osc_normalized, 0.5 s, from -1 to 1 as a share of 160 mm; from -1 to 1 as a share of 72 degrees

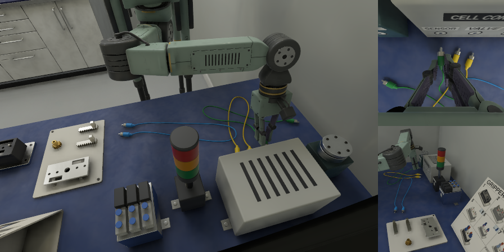R 734 232 917, 25 0 -97, 0 -100 0, 13. Base. Camera 1018 -46 1394, -62 12 -77, 24 97 -4

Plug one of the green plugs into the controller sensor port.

[0.115, 0.008, 0.015, 0.002, -0.007, -0.002, 0.99, 0.000, 0.000, 0.000]
